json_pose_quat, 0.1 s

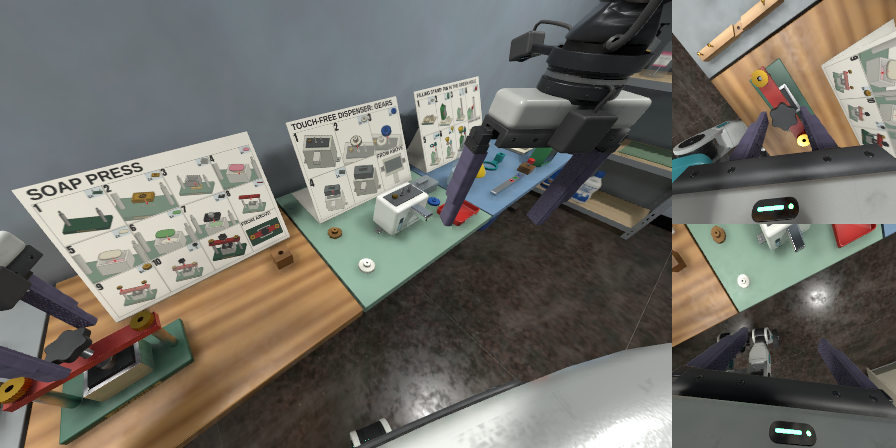R 321 -330 1047, 0 0 -100, -28 -96 0, 128. L 367 301 933, 0 1 -100, 100 -9 0, 59. Base. Camera 148 -25 1278, 68 -22 -70, -30 -95 0
{"right": {"position": [0.321, -0.330, 1.047], "rotation": [0.000, 0.990, -0.142, 0.000], "gripper": 0.128}, "left": {"position": [0.367, 0.301, 0.933], "rotation": [0.002, -0.738, -0.675, -0.004], "gripper": 0.059}, "base": [0.000, 0.000, 0.000]}

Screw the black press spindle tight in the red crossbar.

{"left": {"rotation": [0.002, -0.739, -0.674, -0.004], "gripper": 0.016}}
